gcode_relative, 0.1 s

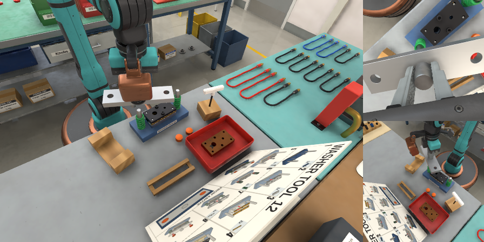R 488 66 200, 0 -1 -100, 37 93 -1, 25. Camera 892 -63 575, -51 37 -77, 52 85 6

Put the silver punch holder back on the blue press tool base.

G91 G1 X-1.5 Y5.5 Z-0.1 A0.2 B-0.4 C2.5 S0.3
